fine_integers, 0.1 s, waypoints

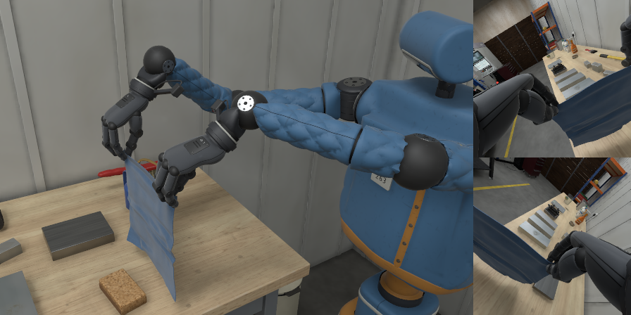R 671 -357 294, 0 0 -100, 100 5 0, 0, tips 16 43 122, 24 56 124, 6 55 123, -13 51 121. L 662 -137 301, 21 -19 -96, -98 -3 -21, 0, tips 17 -44 122, 24 -56 125, 6 -54 123, -13 -51 121. Camera 951 518 742, -50 -74 -45, -84 54 3
67094,-35720,29406,-21607,-22778,7,0,1636,4276,12187,2432,5602,12394,560,5451,12321,-1296,5142,12112,66219,-13694,30140,-21999,21788,-4511,0,1699,-4374,12168,2430,-5622,12498,560,-5399,12349,-1288,-5058,12103

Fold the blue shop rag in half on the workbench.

68912,-35803,29166,-21698,-22800,-42,0,1897,5622,11641,2331,4636,12027,560,5223,12212,-1307,5169,12114,68104,-13586,29929,-21933,21713,-4828,0,1923,-5753,11575,2336,-4468,12056,560,-5007,12164,-1305,-5145,12103
